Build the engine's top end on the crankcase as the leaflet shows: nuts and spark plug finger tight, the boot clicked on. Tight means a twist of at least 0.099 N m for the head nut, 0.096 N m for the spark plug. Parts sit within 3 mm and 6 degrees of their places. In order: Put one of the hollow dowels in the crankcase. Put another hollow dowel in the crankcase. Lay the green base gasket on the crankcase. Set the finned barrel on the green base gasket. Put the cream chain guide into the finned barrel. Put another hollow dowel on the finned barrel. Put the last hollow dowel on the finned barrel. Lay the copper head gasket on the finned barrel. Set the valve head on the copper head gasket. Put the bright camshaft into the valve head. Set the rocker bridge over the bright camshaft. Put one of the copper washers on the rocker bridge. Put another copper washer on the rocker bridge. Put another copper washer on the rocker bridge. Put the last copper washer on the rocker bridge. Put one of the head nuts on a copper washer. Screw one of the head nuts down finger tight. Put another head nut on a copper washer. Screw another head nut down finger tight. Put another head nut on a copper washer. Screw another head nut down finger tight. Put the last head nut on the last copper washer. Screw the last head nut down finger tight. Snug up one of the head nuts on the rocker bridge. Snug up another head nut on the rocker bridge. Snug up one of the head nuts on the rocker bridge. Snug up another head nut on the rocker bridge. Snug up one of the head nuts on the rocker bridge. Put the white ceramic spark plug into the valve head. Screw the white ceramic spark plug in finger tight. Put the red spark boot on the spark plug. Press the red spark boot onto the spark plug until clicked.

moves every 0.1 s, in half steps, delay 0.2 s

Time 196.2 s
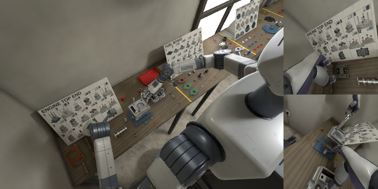C558 R516717380500600500419500441096t514472614i521621615m504622615r487623612l472618591e611645398 L431692309506600502589496455014t515474624i515433625m507456574r491459566l478461560e474660218

L454536478499456496500
L455536476500458497500
L457538478499458499500
L455538476499458499500
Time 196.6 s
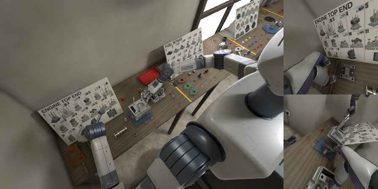C558 R516717380500600500419500441096t514472614i521621615m504622615r487623612l472618591e611645398 L422699304508600503598493481014t515474624i515433625m507456574r491459566l478461560e476665222

L452538479499458496500
L454536481499458496500
L454536481500458497500
L455538479499458499500
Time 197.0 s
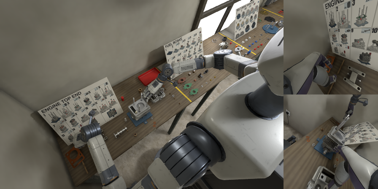C558 R516717380500600500419500441096t514472614i521621615m504622615r487623612l472618591e611645398 L415705300509600505599491505014t515474624i515433625m507456574r491459566l478461560e478669228

L452540476499458499500
L452540476497456497500
L452542476497458497500
L458540479497462497500
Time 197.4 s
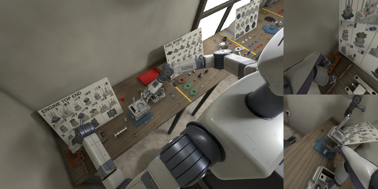C558 R516717380500600500419500441096t514472614i521621615m504622615r487623612l472618591e611645398 L405713296509599507593489536014t515474624i515433625m507456574r491459566l478461560e477672236

L465536481499466499500
L472534485499470499500
L480530488499476499500
L486524491497482500500
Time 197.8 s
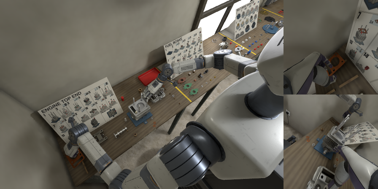C558 R516717380500600500419500441096t514472614i521621615m504622615r487623612l472618591e611645398 L397721292510599508581487558014t515474624i515433625m507456574r491459566l478461560e475673245

L490514496497488500500
L493508498
L497504500500496500500
hold
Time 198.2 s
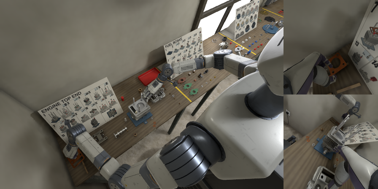C558 R516717380500600500419500441096t514472614i521621615m504622615r487623612l472618591e611645398 L395725291509599508574488566014t515474624i515433625m507456574r491459566l478461560e474673250

L500502500
hold
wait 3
Lt499504501i499494501
Lt499516502i499482502
